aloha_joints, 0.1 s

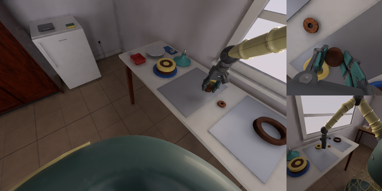R joints 134 13 24 103 -40 -43 29, 742 -119 70, 0 0 -100, -20 98 0, 47. Torso joints 579. Camera 117 34 601, 55 28 -79, 46 -89 0
[2.332, 0.229, 0.422, 1.800, -0.703, -0.746, 0.503, 0.42, 0.579]

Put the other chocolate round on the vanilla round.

[2.350, 0.229, 0.430, 1.799, -0.692, -0.766, 0.499, 0.33, 0.580]
